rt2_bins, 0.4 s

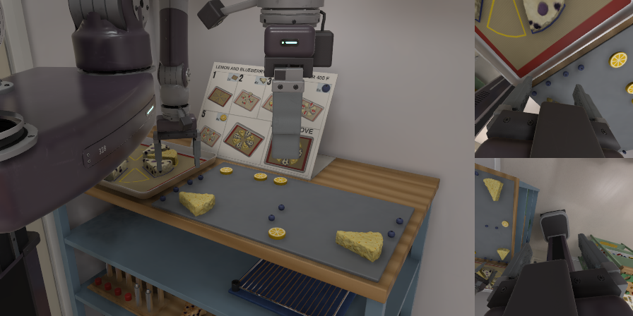R 348 -33 325, 0 0 -100, 0 -100 0, 94. L 86 450 75, -2 0 -100, 95 31 -2, 84. Base. Camera 342 -503 480, -10 92 -37, 99 11 -1

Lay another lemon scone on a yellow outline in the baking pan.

0 129 128 128 128 128 128 0 179 68 123 128 129 185 28 128 128 128
